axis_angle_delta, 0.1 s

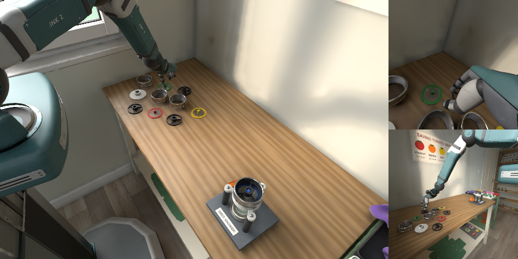R 548 467 85, -9 32 -94, 95 30 1, 13, tips 15 27 124, 15 67 125, 6 43 74. Camera 259 -436 718, 30 62 -72, 90 -43 0

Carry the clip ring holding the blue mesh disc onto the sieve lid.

position: 1.5 -4.7 0.9; rotation: 0.00 0.01 -1.00 4.0; gripper: 1.4; thumb: 0.0 -0.1 0.0; index: 0.0 0.0 0.0; middle: 0.0 0.0 0.0
